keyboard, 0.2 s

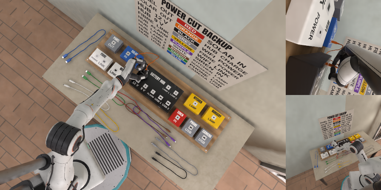R 30 1178 335, 91 40 6, -7 1 100, 0, tips 25 52 154, 26 79 156, 9 62 96, -14 58 86, -30 57 78. Base. Camera 1277, 0 99 15, 100 0 0

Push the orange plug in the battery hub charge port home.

> middle 0 0 -3 ring 0 0 -3 little 0 1 -2
